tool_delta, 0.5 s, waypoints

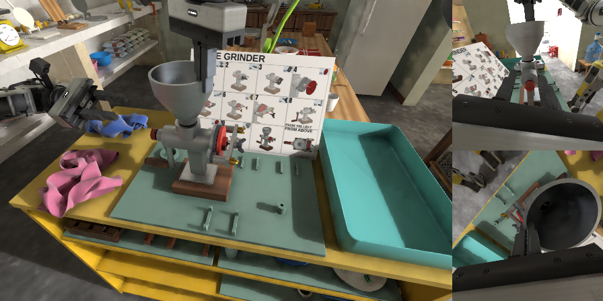R -37 161 350, -8 100 0, -75 -5 66, 2. L -244 243 412, 98 0 -20, -19 33 -93, 40. Base. Camera 470, 0 67 74, 100 0 0

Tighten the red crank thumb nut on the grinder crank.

R499500506499500500499 L500500500 B500500500
